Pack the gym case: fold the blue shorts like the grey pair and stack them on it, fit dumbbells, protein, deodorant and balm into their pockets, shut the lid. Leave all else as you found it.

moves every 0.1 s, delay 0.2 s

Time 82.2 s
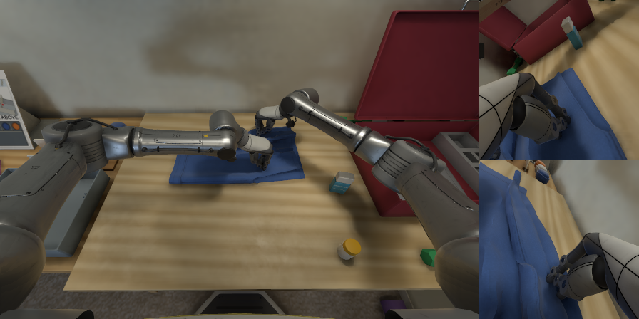C551 R520643405490599505412489546000t520559629i529557637m505541629r488552632e592588317 L517643361509600501402509482000t519447631i527443637m505459629r489448631e409578323 E500550

R499500513t503528480 Lt505465477
R499500514t503528480 Lt505465477
R500499514t503528480 Lt505465477
R500499514t503528480 Lt505465477
R500500513t503528480 Lt505465477
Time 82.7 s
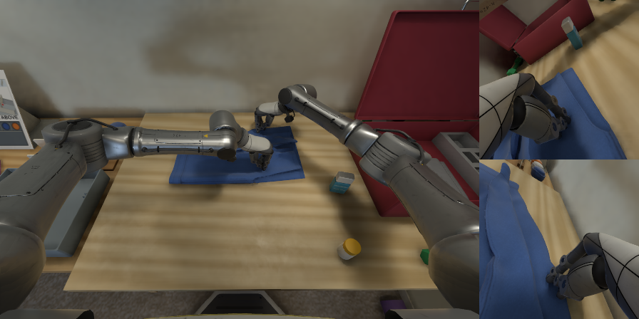C551 R520643412490599505412489546000t520559629i529557637m505541629r488552632e585586321 L517643361509600501402509482000t519447631i527443637m505459629r489448631e409578323 E500550

R500500514t503528480 Lt505465477
R499500513t503528480 Lt505465477
R500499511t503528480 Lt505465477
R500499508t503528480 Lt505465477
R500500505t503528480 Lt505465477
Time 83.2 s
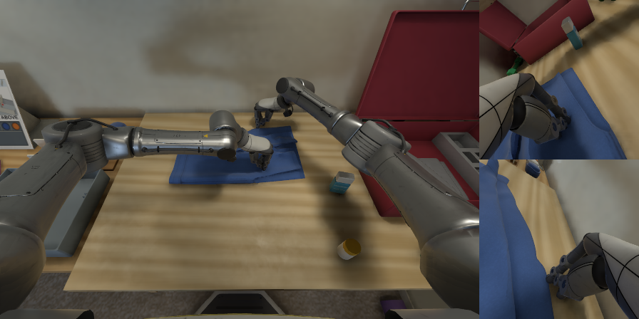C551 R520644420489599504412489546000t520559629i529557637m505541629r488552632e574582326 L517643361509600501402509482000t519447631i527443637m505459629r489448631e409578323 E500550

R500499502t503528480 Lt505465477
R500499500t503528480 Lt505465477
Rt498491504i495495498m501512506r500504500 Lt505465477
Rt498491504 Lt505465477
Lt505465477
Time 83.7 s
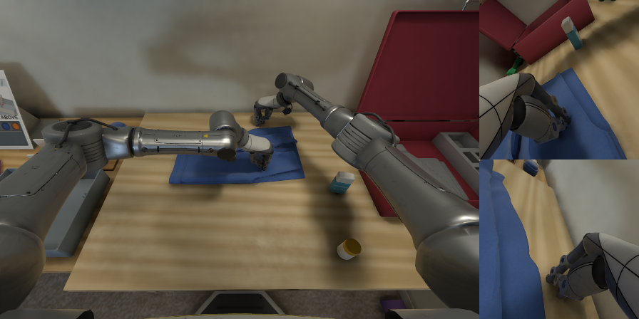C551 R520644423490599505412489546000t520559629i529557637m505541629r488552632e567579328 L517643361509600501402509482000t519447631i527443637m505459629r489448631e409578323 E500550

Rt501516492i493480491m500499499 Lt505465477
Rt502521488i493476489m500496497 Lt505465477
Rt502521488 Lt505465477
Rt502521487i494474488 Lt505465477
Rt502521487 Lt505465477
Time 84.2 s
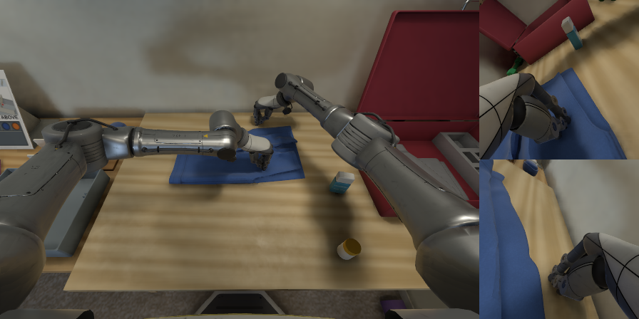C551 R520644423490599505412489546000t520557630i526561637m506547631r488556632e567579328 L517643361509600501402509482000t519447631i527443637m505459629r489448631e409578323 E500550

Rt502521487i493473488 Lt505465477
Rt502523486i493472487m499497499 Lt505465477
Rt502523486 Lt505465477
Rt502522486i492474488 Lt505465477
Rt502521487i492474488 Lt505465477
Rt502521487 Lt505465477
Rt502522487 Lt505465477
Rt502522487 Lt505465477
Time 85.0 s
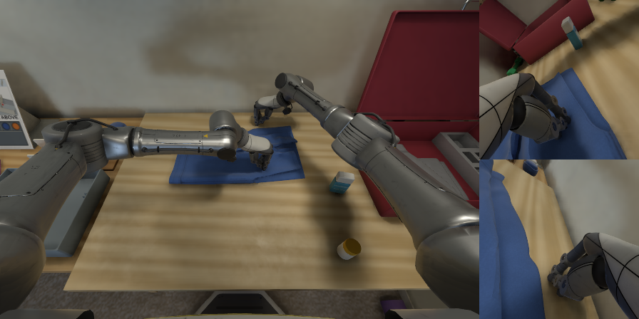C551 R520644423490599505412489546000t520558630i528560637m505545630r488556632e567579328 L517643361509600501402509482000t519447631i527443637m505459629r489448631e409578323 E500550

Rt502521487 Lt505465477
Rt501518489i492476489m500501500 Lt505465477
R500496497t501517490i492477490 L500501498t505465477
R500490496t501519489i492476489 L499495499t505465477
R500485496t502523485i492473487m500499499 L499489499t505466477
R500484495t502523485 L500485498t504466477
R500486495t502524485i492472487m500498499 L499487498t504466477
R499492496t503525483i491471486 L499493498t504466477
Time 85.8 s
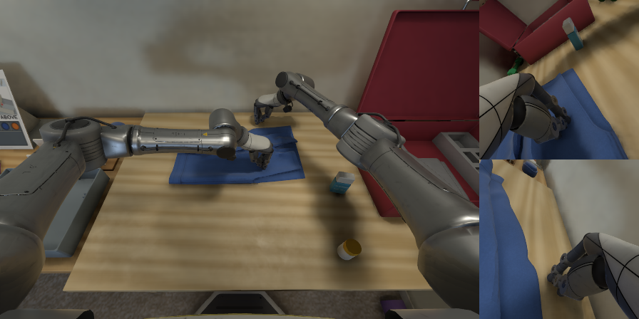C551 R520641422490599505412489546000t520558630i528560637m505546630r488556632e571579327 L517641361509600501402509482000t519447631i527443637m505459629r489448631e408576323 E500550

Rt502525484 Lt504466477
Rt502523485i492472487 Lt501484492i495517492m501493503r500496500
Rt502523485 Lt501484492
Rt502522486i491473487m501500500 Lt501482491i494518492m500495502
Rt502522486 Lt503474485i492522489m500499500
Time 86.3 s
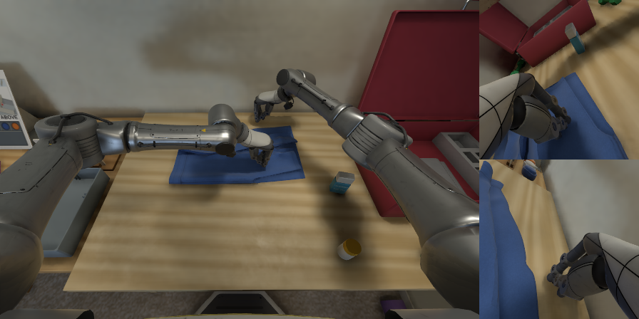C551 R520638422490599505412489546000t520559629i528560637m505544629r488556632e573578327 L517638361508600501402509482000t519447631i527443637m505458629r489448631e408574323 E500550

R501498497t501519488i492474488m500501501 Lt503471482i492524488m500501499
Rt500511494i493480492m500503502 Lt504468479i494529485m500502499
Rt500512494 Lt504469480
Rt501518489i492476489m500501500 Lt504470481i492527486
Rt501517490i492477490 Lt503473484i493525488m500500501
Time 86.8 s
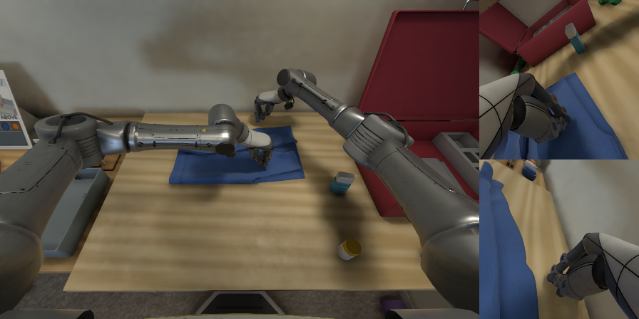C551 R520637421490599505412489546000t520558630i528560637m506545630r488556632e574578326 L517638361508600501402509482000t519446631i527442637m506456629r489445631e408574323 E500550

Rt501517490 Lt503475485i493524488
Rt502522486i492473487m500499500 Lt502476486i493523489m500499500
Rt502524485i493471486 Lt502479488i493521490m500499500
Rt502523485 Lt502479489m500498501
R500497497t500510493i495484493m500509502r500506501 L498498499500499500500t500491494i496512494m501490503r500494501
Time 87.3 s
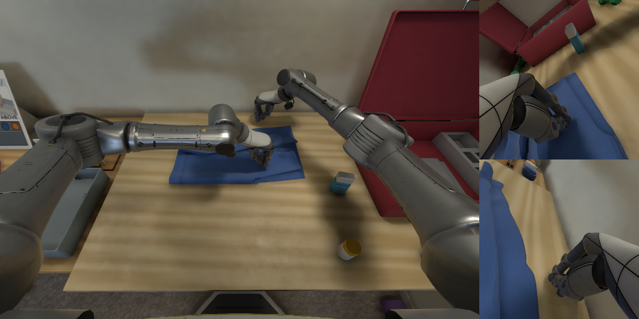C551 R520638421490599505412489546000t520558630i527561637m506544630r488556632e574578326 L517638361508600501402509482000t519446631i527442636m506455630r489445631e408574323 E500550

R501496496500501499500t496483502i497506499m501522505r500513500 L496496499500498500500t496515502i497494499m501479505r500483501
R502494495500503499500t494468505i497519499m501534507r500526501 L494493500500496501500t495531503i498479500m501467505r500479500
R503491494500505499500t494465506i498514499m500526504r500520499 L491490501500493501500t494533504i498477501m501474504r500485499
R505489493499507499500t495474503i499516499m500517501r500513499 L486487501500491501500t496523502i499482500m500482501r500489499
R505487491499508499500m500507499 L481485501500489501500r500493500
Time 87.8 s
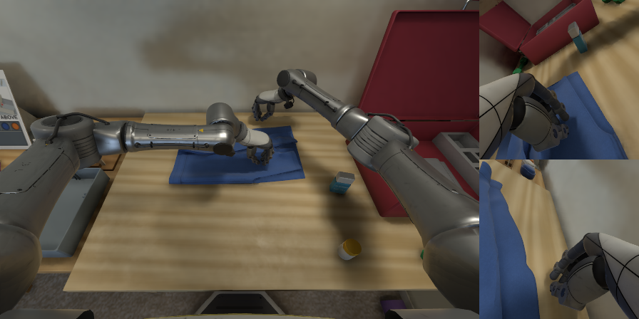C551 R521636420491599505413490549015t517539633i525571636m507570636r488574633e576579326 L515636361508600501403508477017t516464633i526431636m507430635r489427632e406574323 E500550

R507485490499510498500i500505500 L477483502500486502500
R509484488499511498500 L474482504499485502500
R509485487499511498500 L472485505499484502500
R509488487498511498500 L471489505499484502500
R510492488498512499500e514499494 L471494505499484502500
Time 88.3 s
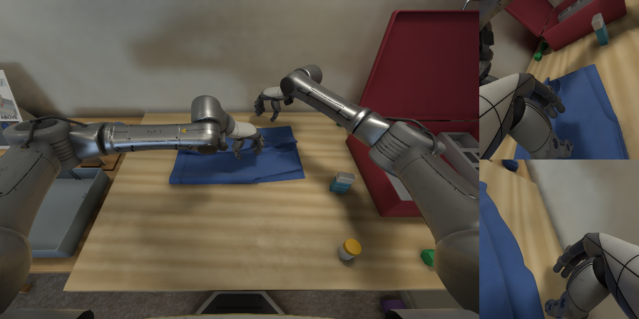C551 R525629416495600504423493563045t514521634i525581636m507581635r488581631e588579322 L503628363505600502411505455044t514480634i525419635m507419635r489418632e397574319 E500550

R511495488498512499500 L470498505500484501500
R510496487499512499500 L469499506500483501500
R510497487498512499500 L468499506499483501500
R512497487498511499500 L467499507499484501500
R513497487498511499500 L467499506500484501500
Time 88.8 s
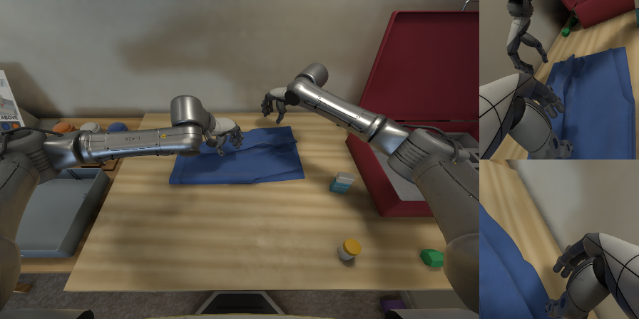C551 R530626410498600502439497579045t514521634i525581636m507581635r488581631e598580318 L487626367502600502429503429045t514480634i525419635m507419635r489418632e387575313 E500550

R514499486498512499500 L466498508500483501500e486499489
R514498486498512499500 L466498509500484501500
R514498485498512499500 L467498510500484501500
R514498485498511499500 L466499511499483501500
R515499485498511499500 L466500511499483500500
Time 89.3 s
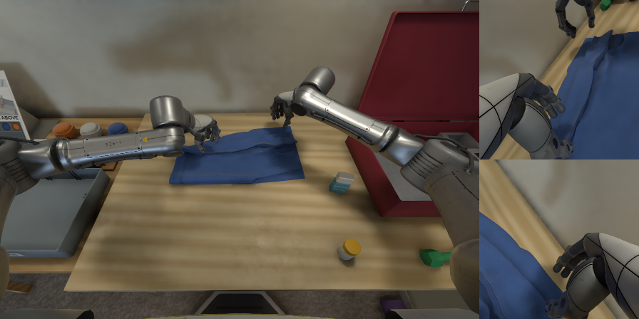C551 R538625403500600499458501591045t514521634i525581636m507581635r488581631e604583313 L469626371501600501454502411045t514480634i525419635m507419635r489418632e378576306 E500550

R515499485498511499500 L465500511500484501500
R514498486499511499500 L468500510500486501500e492497495
R513498487499509499500 L472499509500488501500
R511499490498507499500 L477499507500490501500
R509499493499505499500 L483499505500492501500
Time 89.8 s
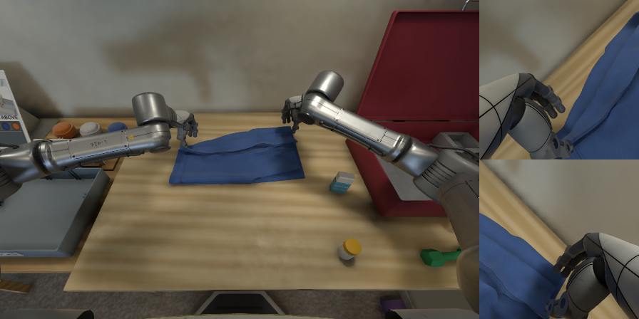C551 R546624396500600497478503597045t514521634i525581636m507581635r488581631e610585308 L451625378500600500481500402045t514480634i525419635m507419635r489418632e373574301 E500550

R506500494499504499500e502497499 L489500503500495500500
L493500502500497500500
R500499498
hold
hold
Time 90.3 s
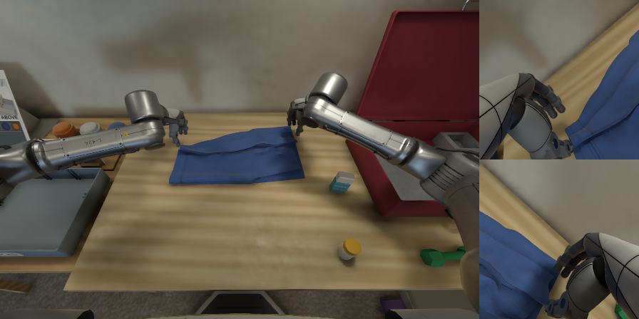C551 R549624393501600495485505599045t514521634i525581636m507581635r488581631e613585306 L444626380500600500492500400045t514480634i525419635m507419635r489418632e371574299 E500550

hold
hold
hold
R500499500
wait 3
R501501499501500501500t501504500i500496500m500497500r500497500 L500501498500499500500t500499500r500503500
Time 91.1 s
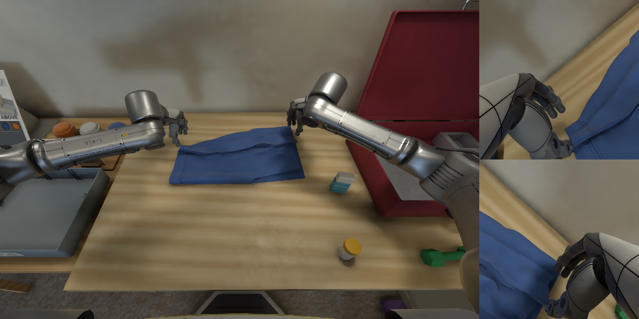C551 R549624393502600495485505599045t514521634i525581636m507581635r488581631e613585306 L444626380500600500492500400045t514480634i525419635m507419635r489418632e371574299 E500550

R502504498503500501500t501505500i500494500m500495500r500495500 L500502497t501492499i499504499m500502499
R504508498505500501500t501505500 L500505496501498500500t500498500i500501500m500501500r500502500
R505511498507501501500t501504500i500496500m500495500r500495500 L499507495502496500500t500496500i500502500m500501500
R504514497508501502500t500504500i500497500m500499500 L499510494502496500500t500489498i500506499m500504499
R503516496508500502500t501516497i499490498m500496499 L500511495502496500500t500501500i500499500m499500500
R502516497507500501500t500501500i500499500m500499500 L501511497502496500500i500499500m500501500
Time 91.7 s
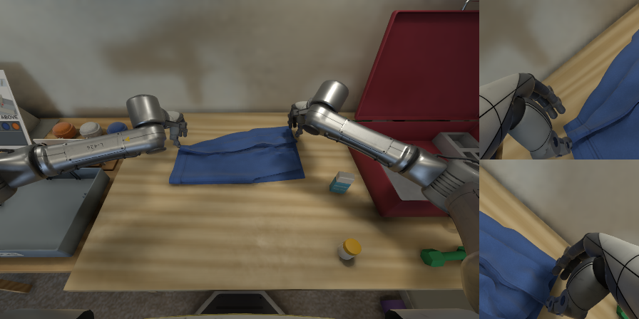C551 R550628393500600502485498599034t515526634i525575636m507576635r488576631e615588302 L443628379500600501495501400039t514476634i525420635m507420635r489421632e371576298 E500550

R501515498506500501500 L501512498i500497501
R500514499 L500512498500499500500
R499514499i500502500 L499511499
R499512499 L499511499t500501500
R500511499 L500511499
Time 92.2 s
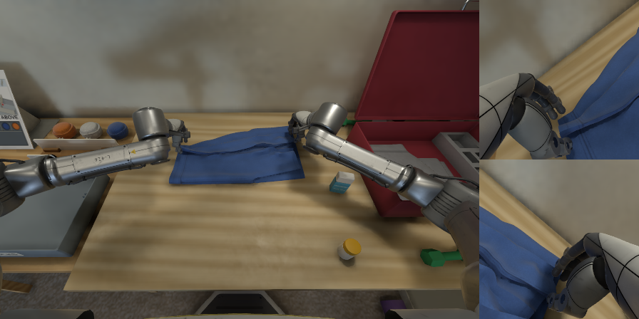C551 R551636393498599512486487598028t515529634i525573636m507574635r488574631e615596295 L443635378500600503501503400039t514476634i525421635m507421635r489421632e372582296 E500550

R500508499 L501508499
R500504499 L500504499
R501501499 L500501499
L500500499
R500499499
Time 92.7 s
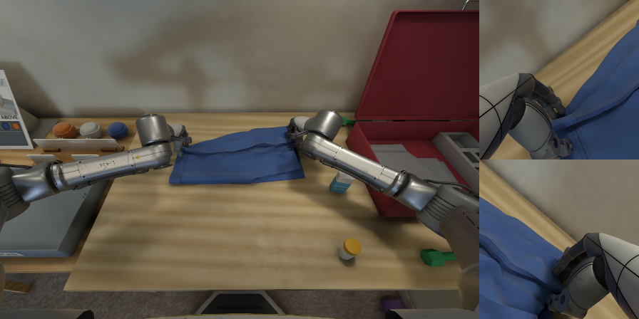C551 R551641393498599512486487598030t515528634i525574635m507574635r488574631e614599294 L443640378500600503501503400039t514477634i525421635m507421635r489421632e373585295 E500550

hold
Rt500501500i500499500m500499500r500499500 Lt500499500i500502500m500501500r500502500
Rt501504500i500495500m500495500r500495500 Lt501496500i500505500m500504500r500506500
R500499498 Li500505500
Rt501504500i500495500m500495500r500495500 Lt501496500i500505500m500504500r500506500
R500499498t500503500i500495500m500495500r500495500 Lt500497500i500505500m500504500r500506500
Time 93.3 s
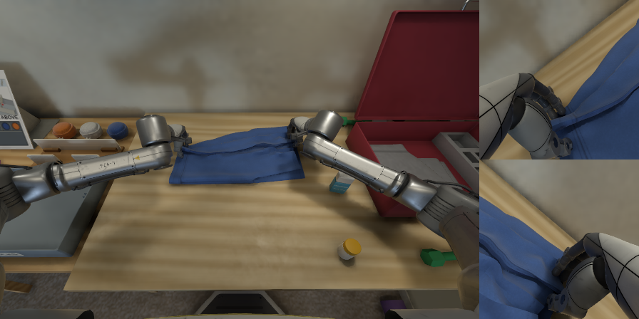C551 R551642393498599512486487598027t515529634i525572635m507573635r488573631e614599294 L443640378500600503501503400037t514476634i525423635m507423635r489423632e373585295 E500550

Rt500503500i500495500m500495500r500495500 Lt500497500i500505500m500504500r500506500
Rt500503500i500495500m500495500r500495500 Li500505500m500504501r500506500
Rt501503500i500495500m500495500r500495500 Lt500497501i500505500m500504501r500506500
Rt501504500i500495500m500495500r500495500 Lt500497500i500505500m500505500r500506500
Ri500494500m500495500r500495500 Lt501496501i500506500m500506500r500506500
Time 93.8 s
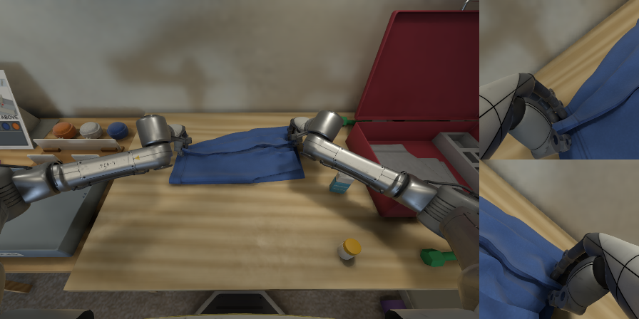C551 R551642393498599512486487598014t516534634i525564636m507565635r488564631e614599294 L443640378500600503501503400025t515471634i525431636m507429635r489432632e373585295 E500550

Rt501504500i500494500m500494500r500495500 Lt501495500i500506500m500506500r500506500
Rt501505500i500494500m500494500r500495500 Lt501495500i500506500m500505500r500506500
Ri500493499m500494500r500495500 Lt501494500i500506500m500506500r500506500
Rt501506500i499493498m500494499r500495500 Lt501495500i500506500m500506500r500506500
Rm500495499r500496500 Lt501495500i500507500m500506500r500505499
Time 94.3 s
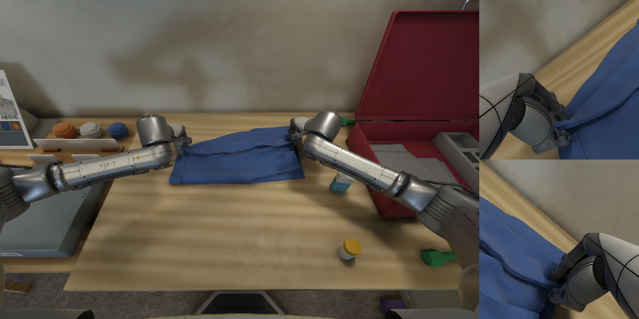C551 R551642393498599512486487598005t516537635i525558637m507557636r488557631e614599294 L443640378500600503501503400011t516465635i525439636m507437636r489442632e373585295 E500550

Rt502521493i496487495m499494497 Lt501494500i500507499m500506500
Rt505538482i494478490m499490494 Lt501494500m500507499
Rt507549471i492472484m498485491 Lt501492500r500501500
Rt507548472 Lt502487496i497507497m499505497
Rt507547472i492473485 Lt504468486i494517492m499511494
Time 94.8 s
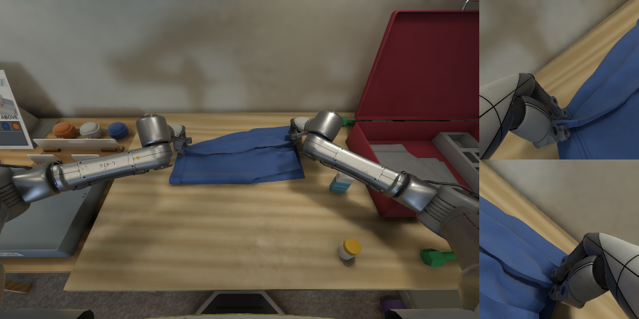C551 R551642393498599512486487598000t517539635i525554636m506553636r488552631e614599294 L443640378500600503501503400000t516461636i526446636m507444637r489448631e373585295 E500550

Rt507547473 Lt507453474i492526487m498516491
R500496501t507547473 L499498500t508450470i491528485m498517491
R500493502t507547473 L499496501t508450471i490525486
R501490504t507547472 L500495502t508450471i491525486e501495504
R501489505t507547472 L500494503t508450471
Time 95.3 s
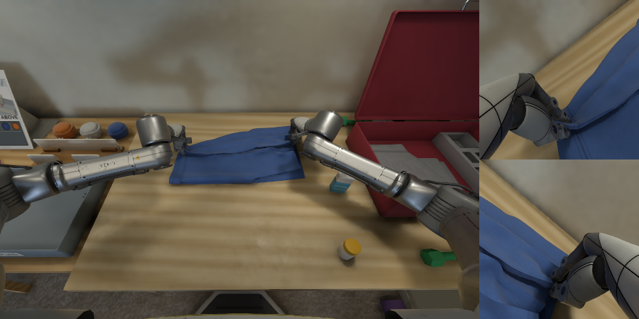C551 R551641393498599512486487598000t517540635i526553635m508553636r488551631e614599294 L443640378500600503501503400000t517460636i526448635m508446636r489449631e373585295 E500550

R500487506t507547472 L500493504t508450471
R500487506t507547472 L500494503t508450471
R500489504t507547472 L500495502t508450471
R500493502t507547472 L500495502t508450471
R500496501t507547472 Lt508450471
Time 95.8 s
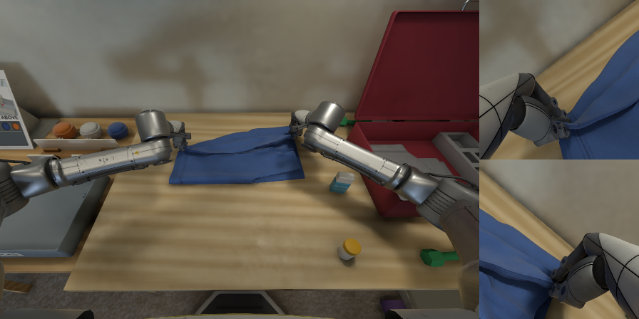C551 R551636396498599513486487598000t517540635i526553635m508553636r488551631e614596297 L443637380500600503501503400000t517460636i526448635m508446636r489449631e373583297 E500550

Rt507547472 Lt508450471
Rt507547472 Lt508450471
Rt507547472 Lt508450471
R500498499t507547472 Lt508450471
R500497500t507547472 Lt508450471
R501496500t507547472 L500498499t508450471
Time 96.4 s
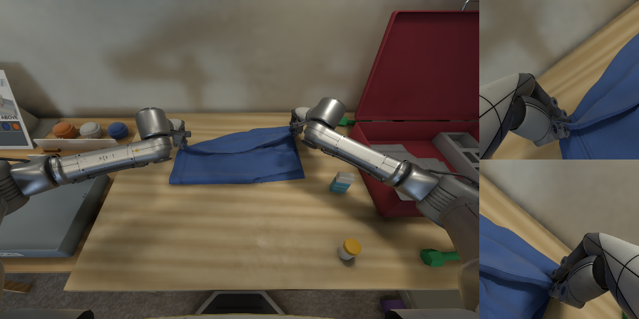C551 R551634397498599512486487598000t517540635i526553635m508553636r488551631e614595298 L443636381500600503501503400000t517460636i526448635m508446636r489449631e373582297 E500550

R501494501499500500500t507547472 L500496499t508450471
R500490502t507547472 L500495499t508450471
R499487503499500500500t507547473 L500494499499500500500t508450471
R500485503498500500500t507547473e499487510 L500493499498500500500t508450471
R501482503498500499500t507547472 L500491498t508450471
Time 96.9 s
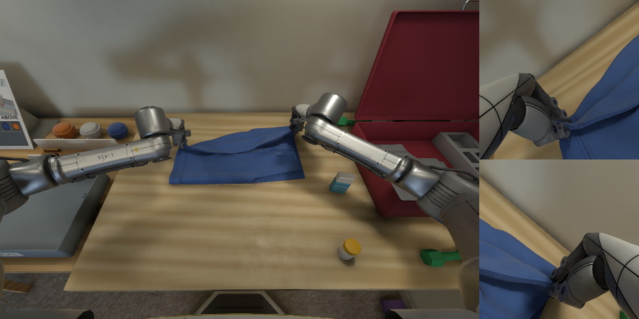C551 R551631398498599511486488598000t517540635i526553635m508553636r488551631e613594299 L443635381500600503501503400000t517460636i526448635m508446636r489449631e373582298 E500550

R501479503497500499500t507547472 L500490497498500500500t508450471
R500476503497500500500t507547472 L500488496498500500500t508450471
R500474502497500500500t507547473 L499487496498500500500t508450471
R500474501497500499500t507547473 L499487495498500500500t508450471
R501475501496500499500t507547472 L500487494497500500500t508450471
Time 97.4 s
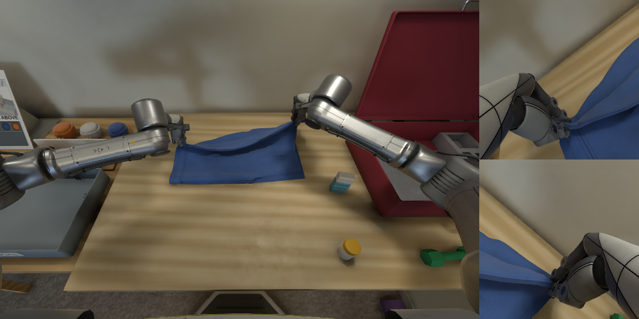C551 R551621400498600507486493599000t517540635i526553635m508553636r488551631e614587304 L443631380500600499501499400000t517460636i526448635m508446636r489449631e373579299 E500550

R501475501496500499500t507547472 L500487494t508450471
R501475499497500499500t507547472 L500487495498500500500t508450471
R500476496497500500500t507547473 L500487494498500500500t508450471
R500477493497500500500t507547473 L500487492t508450471
R500476489497500500500t507547472 L500487490499500500500t508450471
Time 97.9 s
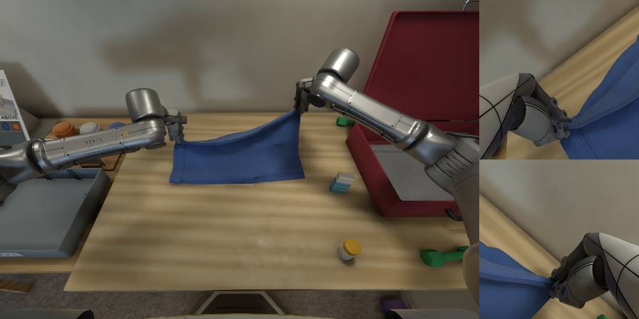C551 R551609400500600500486499599000t517540635i526553635m508553635r488551631e613578309 L443624377500600495501495400000t517460636i526448635m508446636r489449631e371575299 E500550

R500476485497500499500t507547472 L500487489498500500500t508450471e497489501
R501477482t507547472 L500487488t508450471
R501478481498499500500t507547473e507486500 L500487487t508450471
R501479480497499500500t507547473 L500488486499500500500t508450471
R501479479497500500500t507547472 L500488486t508450471
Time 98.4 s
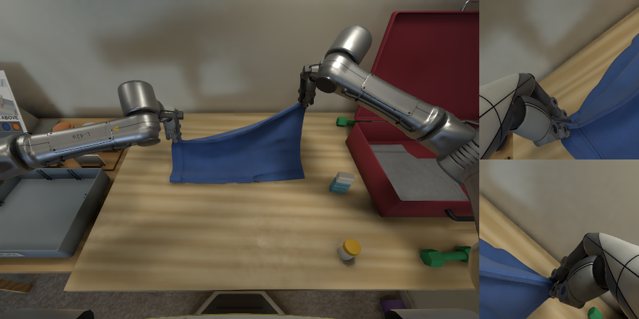C551 R551597393501600496486504599000t517540635i526553635m508553635r488551631e615572310 L443618372500600493501493400000t517460636i526448635m508446636r489449631e369570299 E500550

R501480478497500500500t507547472 L500488487499500500500t508450471
R501482478t507547472 L500489486t508450471
R500483478t507547473 L500490485t508450471
R499483478t507547473 L500490485t508450471
R499484477t507547473 L500490485t508450471
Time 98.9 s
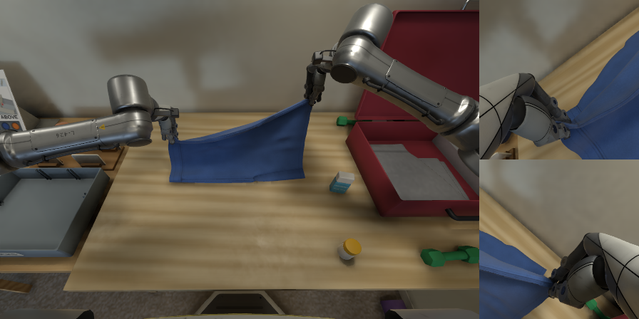C551 R552587382501600493485507599000t517540635i526553635m508553635r488551631e620565308 L443612365501600492501492400000t517460636i526448635m508446636r489449631e366566297 E500550

R499484477t507547472 L501491485t508450471
R500487477t507547472 L500492485t508450471
R500488479t507547472 L499493486t508450471
R500490482t507547473 L500493488t508450471
R500492484t507547473 L500494490t508450471
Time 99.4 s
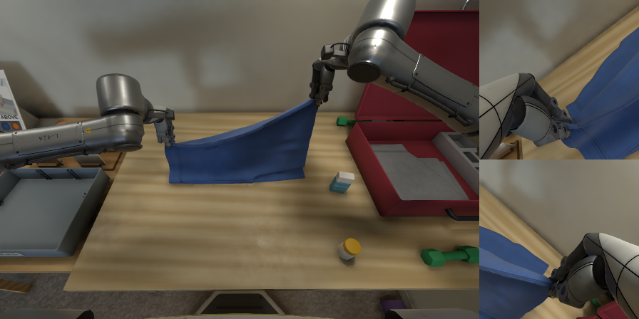C551 R551579371501600493485507599000t517540635i526553635m508553635r488551631e624562305 L443607357500600492501492400000t517460636i526448635m508446636r489449631e364564294 E500550

R501493487t507547473 L500495493t508450471
R501494489t507547472 L500497494t508450471
R501496492t507547472 L500498495t508450471
R500497495t507547473 L500498496t508450471
Rt507547473 Lt508450471
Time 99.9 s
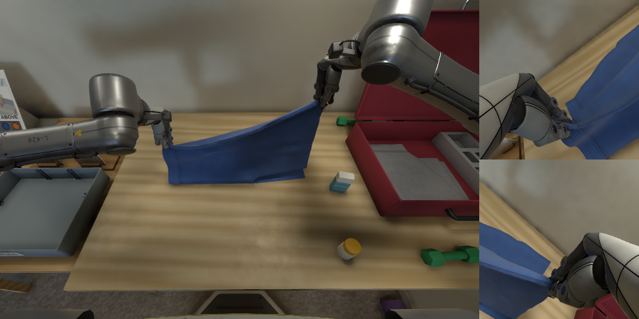C551 R552576364501600493485507599000t517540635i526553635m508553635r488551631e627559303 L443605353500600492501492400000t517460636i526448635m508446636r489449631e362562293 E500550

Rt507547473 L500499499t508450471
Rt507547473 Lt508450471
Rt507547473 Lt508450471
Rt507547473 Lt508450471
Rt507547473 Lt508450471
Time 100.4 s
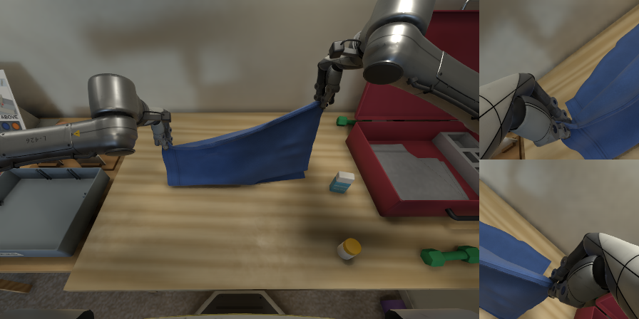C551 R552575363501600492485508599000t517540635i526553635m508553635r488551631e627559303 L443605353500600492501492400000t517460636i526448635m508446636r489449631e362562293 E500550

Rt507547473 Lt508450471
Rt507547473 Lt508450471
Rt507547473 Lt508450471
Rt507547473 Lt508450471
Rt507547473 Lt508450471
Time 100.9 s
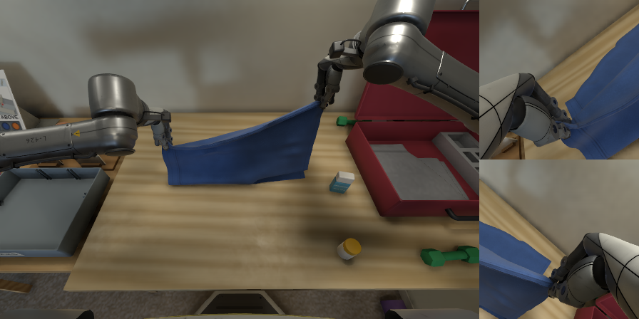C551 R552575363501600492485508599000t517540635i526553635m508553635r488551631e627559303 L443605353500600492501492400000t517460636i526448635m508446636r489449631e362562293 E500550

Rt507547473 Lt508450471
Rt507547473 Lt508450471
Rt507547473 Lt508450471
Rt507547473 Lt508450471
Rt507547473 Lt508450471
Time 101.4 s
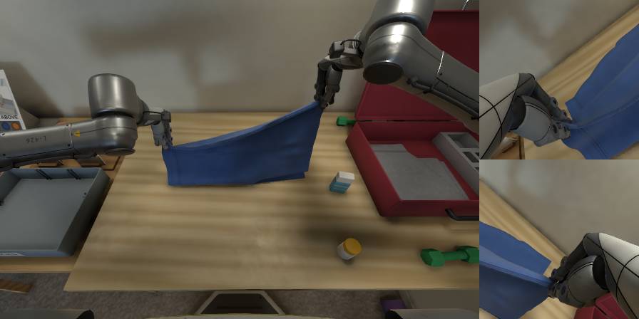C551 R552575363501600492485508599000t517540635i526553635m508553635r488551631e627559303 L443605353500600492501492400000t517460636i526448635m508446636r489449631e362562293 E500550

Rt507547473 Lt508450471
Rt507547473 Lt508450471
Rt507547473 Lt508450471
R500499499t507547473 Lt508450471
R500499500t507547473 L500499500499500500500t508450471
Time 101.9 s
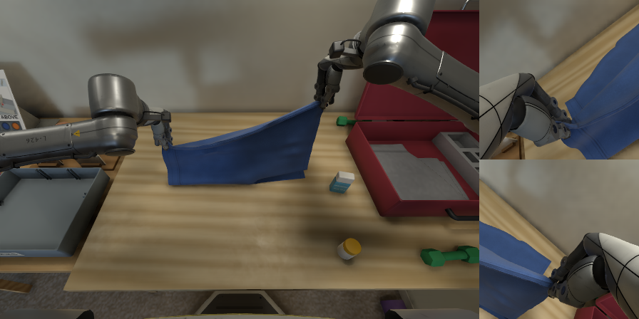C551 R552575363501600492485508599000t517540635i526553635m508553635r488551631e627559303 L443605353500600492501492400000t517460636i526448635m508446636r489449631e362562293 E500550

R500500502499500500500t507547473 L500499501t508450471
R500501504t507547473 L500500502499500500500t508450471
R500502506498500499500t507547473 L500500503499500500500t508450471
R500502508498500499500t507547473 L500500504498500500500t508450471
R500503511498500500500t507547473 L499501506497500501500t508450471e504496506
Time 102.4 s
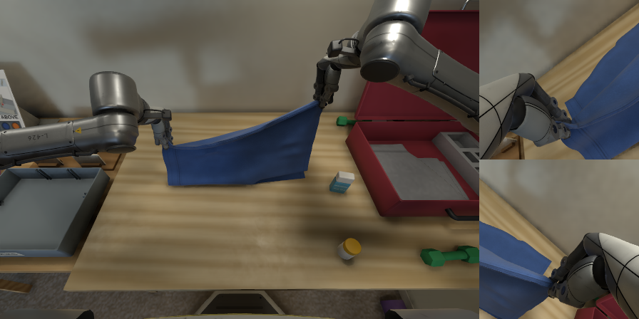C551 R551576365501600491485509598000t517540635i526553635m508553635r488551631e626559303 L443605354501600490501490400000t517460636i526448635m508446636r489449631e362562293 E500550

R500504513498500500500t507547473 L499501507497501500500t508450471
R500505514497500499500t507547473 L500501508497501500500t508450471
R500506515496500499500t507547473 L500503508496500500500t508450471
R500507517496500500500t507547472 L500504510496500500500t508450470
R500509519496500500500t507547472 L501505511495500500500t508450470
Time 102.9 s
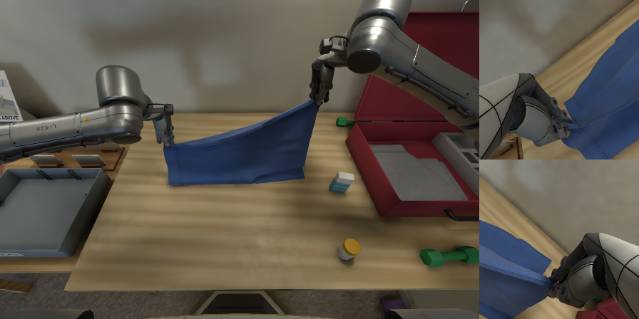C551 R551579372503599485485515598000t517541635i526553635m508553635r488551631e623560307 L443607358500599484500484401000t517460636i526448635m508446636r489449631e364561296 E500550

R501510520496500499500t507547473 L501505512495500500500t508450470
R501511520496500499500t507547473 L501505511495500500500t508450471
R500512519496500499500t507547473 L500506510495500500500t508450471
R500512518495500499500t507547472 L500506510496500500500t508450471
R500512517496500499500t507547472 L501507510496500500500t508450470
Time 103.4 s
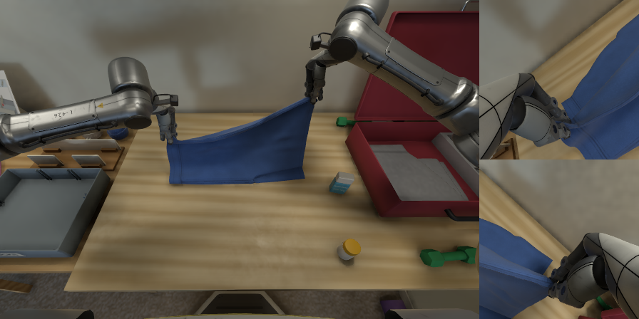C551 R552585382504597476486524596000t517541635i526553635m508553635r488551631e616560312 L443610364500597475500475403000t517460635i526448635m508447636r489449631e368562300 E500550

R500513517496500500500t507547472 L501508510495500500500t508450470
R500514517497500500500t507547473 L500508510495500500500t508450470
R500515517498500499500t507547473 L499508510496500501500t508450471
R500518516498500499500t507547472 L499509509497500501500t508450471
R500519515498500500500t507547472 L500510509497500500500t508450471
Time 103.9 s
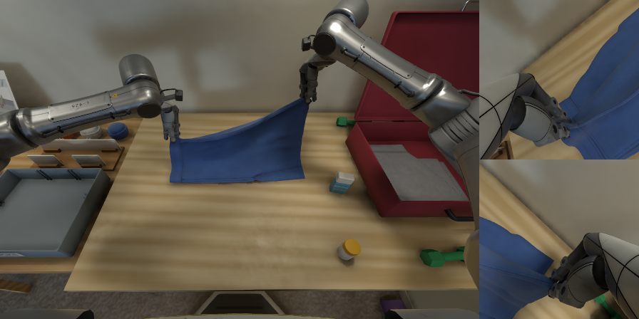C551 R551593392505595468486532594000t517541635i526553635m508553635r488551631e608561317 L443615369500594466500466406000t517460635i526448635m508447636r489449631e373563305 E500550

R499520515498500500500t507547472 L500511509496500500500t508450470
R500520516498501499500t507547472 L500512508496500500500t508450470
R500521515498500499500t507547472 L500513507497500500500t508450470
R498520514498500500500t507547472 L500513507497500500500t508450470
R499520512498500500500t507547472 L500512506496500500500t508450471
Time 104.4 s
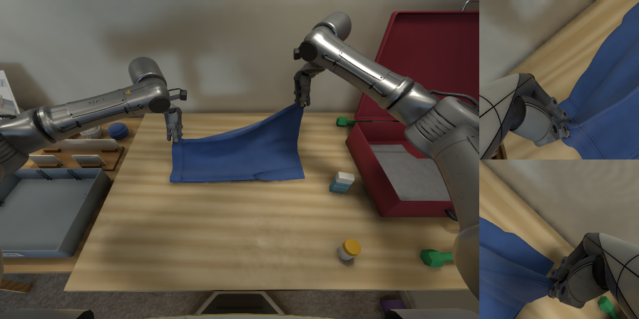C551 R551604401505593463487538592000t517541635i526553635m508553635r488551631e600564322 L443621374500591459500459409000t517460635i526448635m508447636r489449631e377566308 E500550

R500520511498500499500t507547472 L500511506496500500500t508450471
R501521509t507547472 L501510505497500500500t508450470
R501521507500500500500t507547472 L500510505498500500500t508450470
R501520505500500500500t507547472 L500510504498500500500t508450470
R500520505500500500500t507547472 L500510503498500500500t508450470
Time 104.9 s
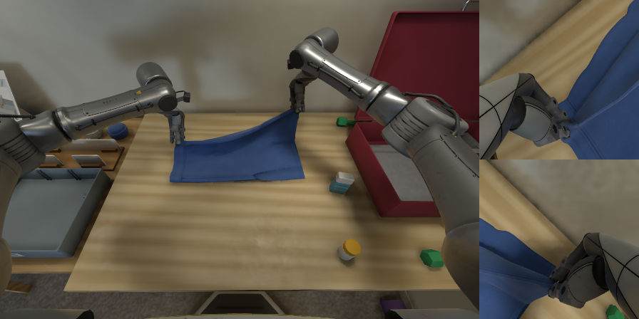C551 R551616407506591459487542590000t517541635i526553635m508553635r488551631e591567325 L443628378500588452500452412000t517460635i526448635m508447636r489449631e382568311 E500550

R500520504t507547472 L500509502t508450470
R500520504500500500500t507547472 L501510501499500500500t508450470
R500519503t507547472 L501509501498500500500t508450470
R500517503t507547472 L501507502t508450470
R500515502500500500500t507547472 L500506502499500501500t508450470
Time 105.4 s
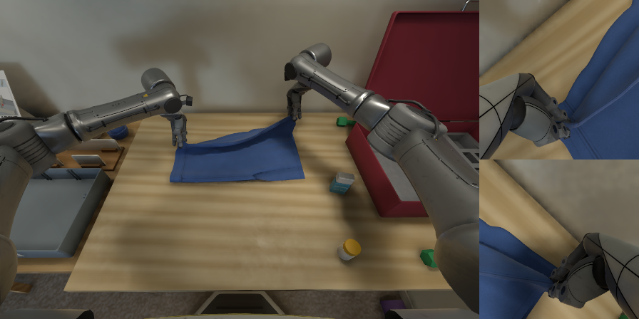C551 R551627411506590457487543589000t517541635i526553635m508553635r488551631e585571326 L443634380501586449500449414000t517460635i526448635m508447636r489449631e386571313 E500550

R500513501t507547472 L500505501t508450470
R499511500t507547472 L500504500499500500500t508450470
R500510500t507547472 L500504499t508450470
R500508499t507547472 L500503499t508450470
R501506498t507547472 L500502499500500500500t508450470
